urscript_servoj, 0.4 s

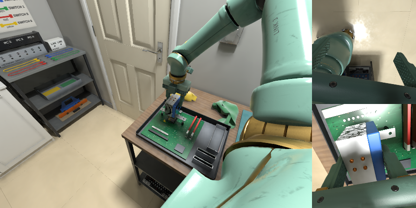R joints -28 133 -4 108 -71 48 80, 405 -439 150, 0 0 -100, -97 -24 0, 56. L joints 53 127 -63 127 127 -80 -64, 222 519 218, 0 0 -100, 100 0 0, 110. Torso joints 345. Base. Head -43 43. Camera 124 -57 567, 53 -50 -68, -68 -73 0
servoj([-0.4818, 2.3243, -0.0706, 1.8907, -1.2376, 0.8439, 1.3909]) # right
rq_move(126) # right
servoj([0.9233, 2.2127, -1.1008, 2.2172, 2.2145, -1.3897, -1.1098]) # left
rq_move(0) # left
set_torso([0.345])
set_base([0.000, 0.000, 0.0000])
set_head([-0.7516, 0.7491])

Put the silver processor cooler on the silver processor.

servoj([-0.4887, 2.3217, -0.0689, 1.8875, -1.2394, 0.8383, 1.3922]) # right
rq_move(149) # right
servoj([0.9238, 2.2129, -1.1017, 2.2173, 2.2142, -1.3892, -1.1102]) # left
set_base([0.000, 0.000, -0.0002])
